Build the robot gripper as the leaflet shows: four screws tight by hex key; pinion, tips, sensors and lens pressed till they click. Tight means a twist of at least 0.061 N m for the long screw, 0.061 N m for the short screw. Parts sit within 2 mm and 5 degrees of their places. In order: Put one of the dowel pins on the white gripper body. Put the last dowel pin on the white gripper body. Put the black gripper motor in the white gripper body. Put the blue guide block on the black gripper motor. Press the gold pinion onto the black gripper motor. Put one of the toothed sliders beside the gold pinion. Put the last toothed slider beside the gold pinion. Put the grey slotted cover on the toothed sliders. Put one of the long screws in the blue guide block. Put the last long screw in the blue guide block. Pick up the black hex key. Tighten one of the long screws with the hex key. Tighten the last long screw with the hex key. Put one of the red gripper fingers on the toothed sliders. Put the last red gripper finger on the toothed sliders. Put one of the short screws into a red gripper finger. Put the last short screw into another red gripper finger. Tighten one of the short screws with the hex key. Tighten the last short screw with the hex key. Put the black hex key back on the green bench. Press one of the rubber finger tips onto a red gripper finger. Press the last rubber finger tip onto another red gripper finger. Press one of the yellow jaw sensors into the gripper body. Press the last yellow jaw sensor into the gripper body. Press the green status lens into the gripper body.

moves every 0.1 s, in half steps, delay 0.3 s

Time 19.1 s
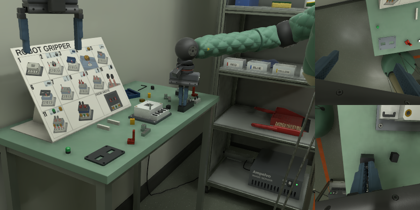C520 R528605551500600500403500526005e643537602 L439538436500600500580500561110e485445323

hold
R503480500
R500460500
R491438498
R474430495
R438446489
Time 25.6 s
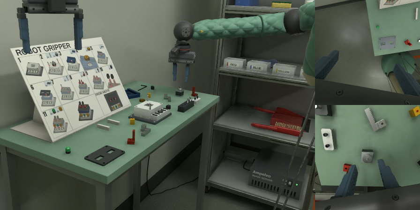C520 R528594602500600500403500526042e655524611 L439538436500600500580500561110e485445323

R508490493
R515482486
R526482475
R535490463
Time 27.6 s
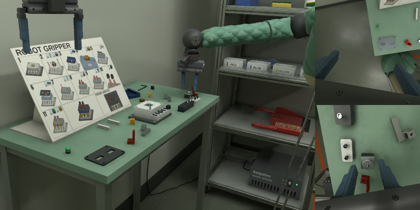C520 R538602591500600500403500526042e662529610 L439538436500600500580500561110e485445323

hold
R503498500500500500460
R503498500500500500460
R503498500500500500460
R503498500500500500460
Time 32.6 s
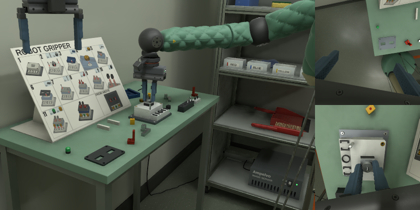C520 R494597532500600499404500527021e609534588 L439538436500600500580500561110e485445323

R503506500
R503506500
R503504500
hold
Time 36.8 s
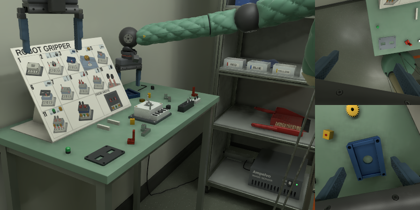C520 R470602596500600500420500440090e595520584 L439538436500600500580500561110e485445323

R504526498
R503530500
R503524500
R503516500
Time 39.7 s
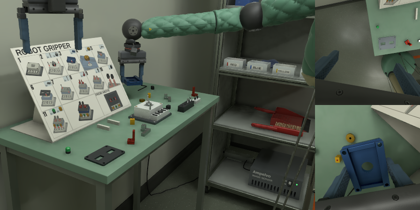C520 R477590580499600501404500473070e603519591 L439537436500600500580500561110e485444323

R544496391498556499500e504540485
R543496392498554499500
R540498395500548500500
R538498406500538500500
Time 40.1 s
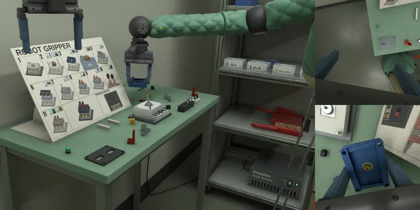C520 R485588557500600500401500516070e608525591 L439537436500600500580500561110e485445323

R531500421498528499500
R524504441498520499500
R515512464500512500500
R509516484
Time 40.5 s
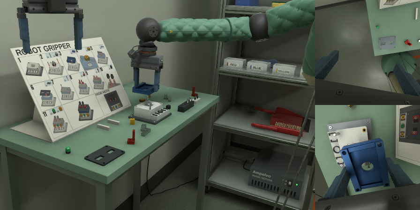C520 R493589537500600500410500544070e609531589 L439537436500600500580500561110e485445323

R505508496
R504500498
hold
hold
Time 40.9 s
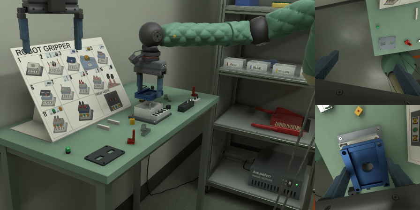C520 R495592533500600500413500549070e609534588 L439538436500600500580500561110e485445323

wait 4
R502496501
R500498500
R500500500499502502500
R503504500
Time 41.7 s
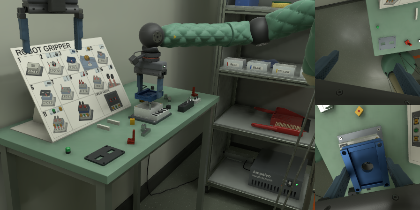C520 R495592532500600500413500549070e609534588 L439537436500600500580500561110e485445323

R503506500500500500500
R503506500
R503504500
R503506500
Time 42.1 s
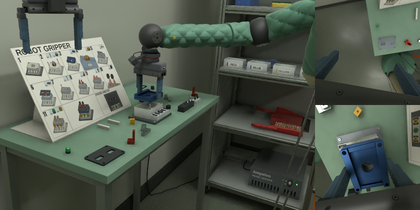C520 R494594532500600500413500549070e609535587 L439537436500600500580500561110e485445323

R503506500
R503506500
R503504500
R503506500
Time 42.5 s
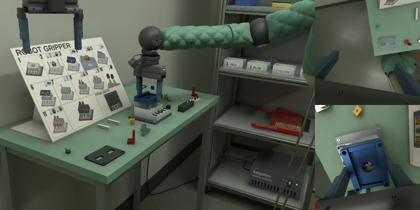C520 R494596533500600500413500549070e609535587 L439537436500600500580500561110e485445323

R503506500
R503506500
R503504500
R503506500
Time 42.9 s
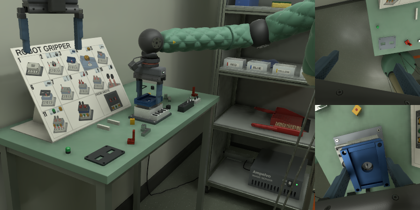C520 R494598533500600500413500549070e609536587 L439537436500600500580500561110e485445323

R503504500
hold
hold
hold
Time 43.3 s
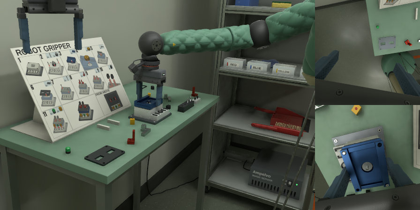C520 R494600533500600500413500549070e609537586 L439537436500600500580500561110e485445323

hold
hold
hold
hold
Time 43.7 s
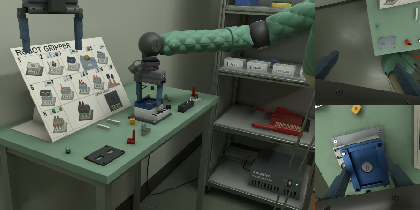C520 R494600533500600500413500549070e609537586 L439537436500600500580500561110e485445323

hold
hold
R503498500500500500510
hold
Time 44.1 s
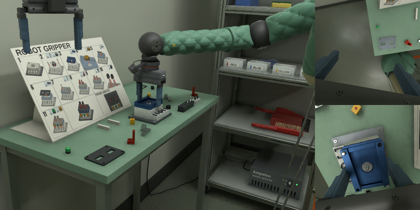C520 R494600533500600500413500549070e609537586 L439537436500600500580500561110e485445323

hold
hold
hold
R503488500e492506491
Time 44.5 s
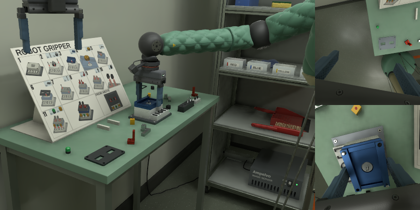C520 R494600533500600500413500549080e609537586 L439537436500600500580500561110e485445323

R503478500
R503470500
R502464501
R500464517500492500500
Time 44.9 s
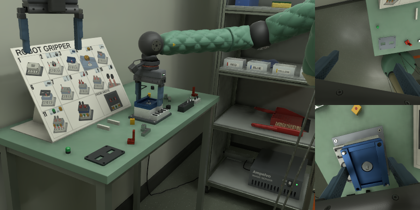C520 R494598533500600500413500549080e610537586 L439538436500600500580500561110e485445323

R495466541500480500500
R491474573500464500500
R488486596500448500500
R485496614500436500500
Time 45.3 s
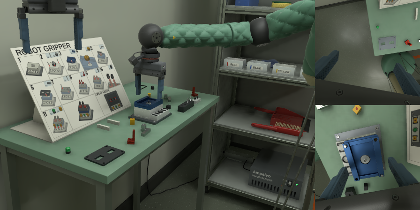C520 R494591537500600500410500543080e609533589 L439537436500600500580500561110e485445323

R484502615499428502500
R485512604500430503500
R488526593502438501500
R490540570502452501500
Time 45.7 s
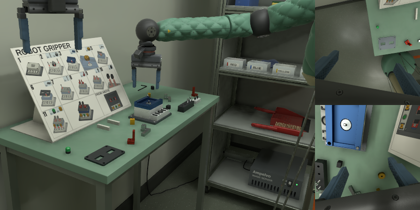C520 R490590560500600499400500498080e612524594 L439537436500600500580500561110e485445323

R496548542502466501500
R500544520502480501500
R501530508502490501500
R502516501500496500500
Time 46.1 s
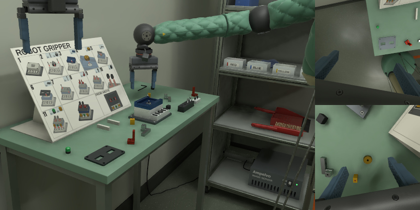C520 R487599575500600500408500462080e612523594 L439537436500600500580500561110e485445323

R503504500500498500500
Re487512488
R504498498
hold
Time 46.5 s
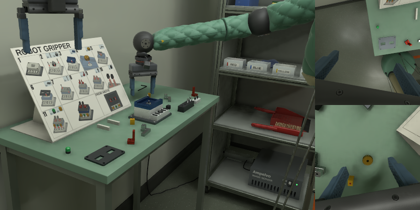C520 R487604577500600500410500457080e611525593 L439537436500600500580500561110e485445323

hold
R501512498500500500462
R501526498
R501530498
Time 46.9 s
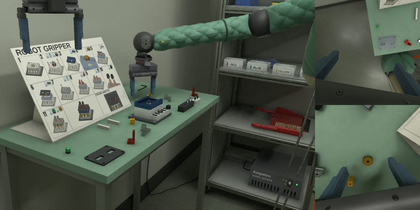C520 R487604577500600500410500457080e611526593 L439537436500600500580500561110e485445323

R501524498
R503512500
hold
R503496500
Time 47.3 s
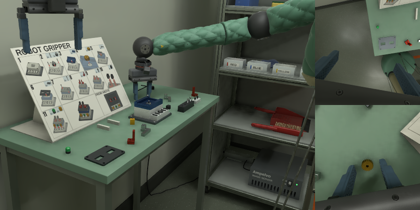C520 R487611576500600500410500457042e610529591 L439537436500600500580500561110e485445323

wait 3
R503498500500500500460
R503498500500500500460
R503496500500500500460
R503496500500500500477
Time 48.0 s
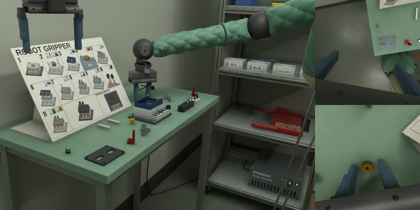C520 R487611576500600500410500457042e610529591 L439537436500600500580500561110e485445323

hold
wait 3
R504480498
R504460495
R504438488
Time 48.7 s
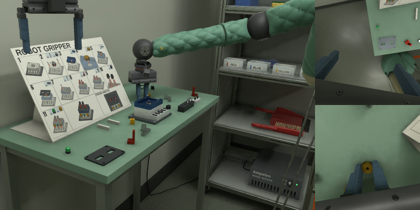C520 R487611576500600500410500457020e610529591 L439537436500600500580500561110e485445323

R508424473500498500500
R512426444500494500500
R517438418500494500500
R520458400500494500500
